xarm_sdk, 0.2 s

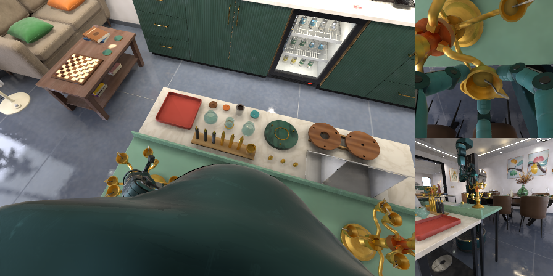R 153 265 1031, 0 2 -100, -53 -84 -2, 40, tips 0 -29 151, 23 13 151, -26 15 152. Base. Camera 90 16 1719, 44 13 -89, 28 -96 0
arm.set_servo_cartesian([153.2, 265.2, 1030.6, -178.8, 0.6, -32.3])
arm.set_gripper_position(229)
arm.move_thumb(0.0, -28.8, 151.3)
arm.move_index(22.8, 13.1, 151.4)
arm.move_middle(-25.5, 14.7, 151.8)
base.move(0.0, 0.0, 0.0)

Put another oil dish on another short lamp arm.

arm.set_servo_cartesian([153.2, 265.1, 1028.6, -179.0, 0.5, -32.3])
arm.set_gripper_position(145)
arm.move_thumb(0.0, -19.1, 147.8)
arm.move_index(6.8, 11.1, 146.4)
arm.move_middle(-7.5, 6.7, 144.8)
